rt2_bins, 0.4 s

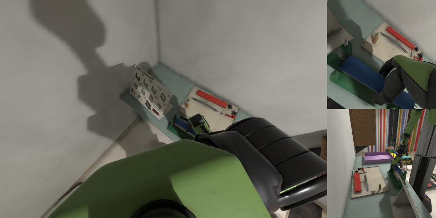R 273 -262 142, -23 26 -94, 58 -74 -35, 59, tips 15 10 124, 23 83 125, 6 83 126, -10 41 64. Base. Camera 109 -19 914, 42 -13 -90, -29 -96 0

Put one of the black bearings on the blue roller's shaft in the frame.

0 131 125 152 123 127 128 99 128 128 128 128 128 128 128 128 128 128 128 128 128 128 128
